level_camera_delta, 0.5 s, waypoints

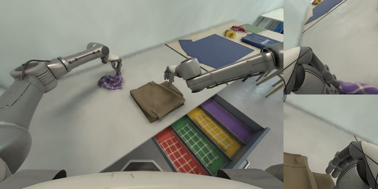R 167 480 488, -5 100 8, -10 -8 99, 36, tips 14 24 134, 24 76 136, 7 77 135, -11 78 131. L -187 541 672, 1 100 1, -79 2 -62, 0, tips 17 -40 135, 25 -54 136, 6 -54 136, -11 -52 131. Base. Head 0 52. Camera 1418, 0 79 62, 100 0 0

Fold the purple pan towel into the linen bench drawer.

R501447500500500500501t500500500m500500500 L500446500500500500500t503478492i497512495m500507496r500499500 B500500500
